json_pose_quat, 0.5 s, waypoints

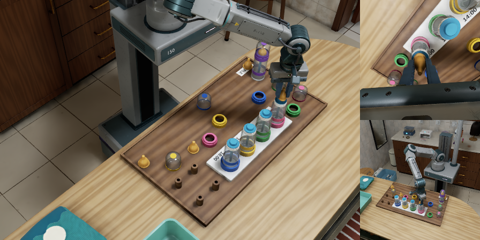R 600 53 168, -1 0 -100, -59 -80 0, 21. Base. Camera 1181 -906 1260, -49 43 -76, 65 76 1
{"arm": {"position": [0.600, 0.053, 0.168], "rotation": [0.000, -0.950, 0.313, 0.003], "gripper": 0.021}, "base": [0.000, 0.000, 0.000]}

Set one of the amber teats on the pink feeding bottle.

{"arm": {"position": [0.598, 0.052, 0.163], "rotation": [0.001, -0.950, 0.313, 0.001], "gripper": 0.031}}
